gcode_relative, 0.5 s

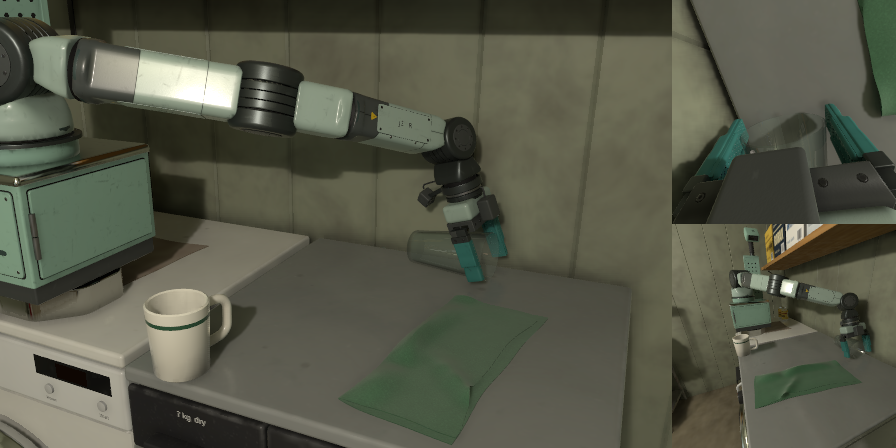R 615 370 32, 36 5 -93, -17 -98 -12, 94. Camera 820 -673 440, -41 86 -31, 90 43 0

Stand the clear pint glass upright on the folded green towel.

G91 G1 X0.0 Y0.1 Z-0.5 A0.0 B0.0 C0.0 S84.4
